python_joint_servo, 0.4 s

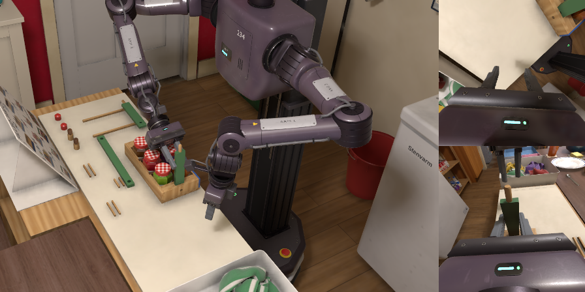R joints 85 31 -121 109 3 8 -110, 390 130 141, -1 91 -42, 100 1 -1, 29. L joints 121 79 -129 116 -73 10 -104, 393 331 138, 0 -18 -98, -76 -63 11, 55. Torso joints 693. Base. Camera 1030 1237 1280, -44 -63 -64, -85 53 7
right.servo_j([1.487, 0.549, -2.115, 1.907, 0.054, 0.136, -1.915])
right.gripper.move(0.029)
left.servo_j([2.109, 1.371, -2.251, 2.027, -1.281, 0.166, -1.809])
left.gripper.move(0.055)
torso.move(0.693)
base.move(0.000, 0.000, 0.000)

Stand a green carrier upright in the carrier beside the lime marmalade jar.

right.servo_j([1.471, 0.541, -2.123, 1.890, 0.059, 0.134, -1.934])
right.gripper.move(0.000)
left.servo_j([2.109, 1.371, -2.251, 2.027, -1.281, 0.166, -1.808])
